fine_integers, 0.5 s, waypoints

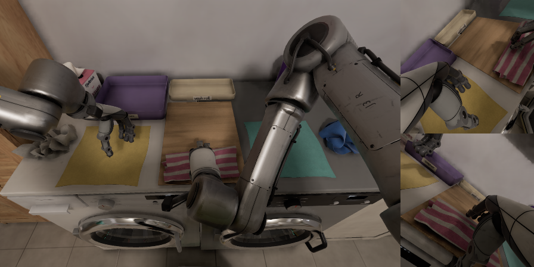R 434 8 38, 30 0 -95, 95 8 30, 104, tips 9 -10 133, 25 108 136, 7 113 135, -12 113 132. L 473 231 112, -29 0 -96, -90 34 28, 59, tips 12 -13 135, 25 -88 136, 6 -89 135, -11 -89 131. Base. Head 0 49. Camera 133 2 552, 66 0 -75, 0 -100 0
43412,755,3846,19727,21313,2994,10370,880,-990,13277,2463,10773,13624,661,11257,13530,-1150,11270,13169,47311,23109,11226,16535,-23692,-2526,5889,1243,-1338,13451,2504,-8835,13559,649,-8859,13519,-1118,-8890,13106,0,0,0,2,8514

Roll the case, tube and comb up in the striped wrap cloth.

44590,659,5285,20127,22021,2229,9761,979,-587,13392,2449,10841,13535,661,11057,13529,-1149,10908,13170,47321,23115,11221,16538,-23693,-2530,5891,1237,-1312,13450,2501,-8880,13560,645,-8872,13519,-1113,-8909,13108,-2,5,1,5,8518
